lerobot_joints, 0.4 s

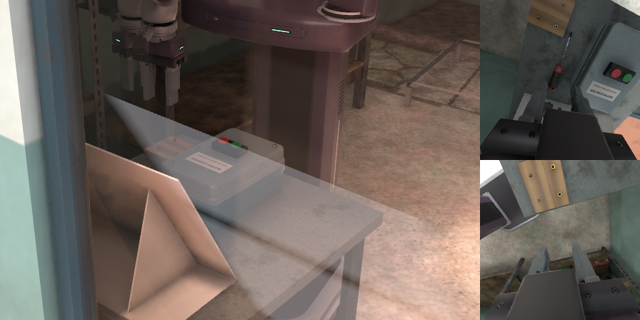R joints 0 8 47 110 -1 15 -74, 338 -193 148, 0 0 -100, 96 -27 0, 41. L joints -27 37 25 68 0 50 -153, 490 -33 204, 0 0 -100, 1 100 0, 44. Torso joints 729. Base. Camera 1723 765 827, -79 -40 -46, -46 89 2
{"right_j1.pos": 0.5, "right_j2.pos": 7.6, "right_j3.pos": 47.0, "right_j4.pos": 109.9, "right_j5.pos": -0.7, "right_j6.pos": 15.4, "right_j7.pos": -73.9, "right_grip.pos": 44, "left_j1.pos": -27.3, "left_j2.pos": 36.6, "left_j3.pos": 25.4, "left_j4.pos": 67.5, "left_j5.pos": 0.1, "left_j6.pos": 50.5, "left_j7.pos": -153.5, "left_grip.pos": 46, "t1.pos": 729.5, "forward.pos": 0.0, "left.pos": 0.0, "turn_left.pos": 0.0}

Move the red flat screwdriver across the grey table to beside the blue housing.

{"done": true}
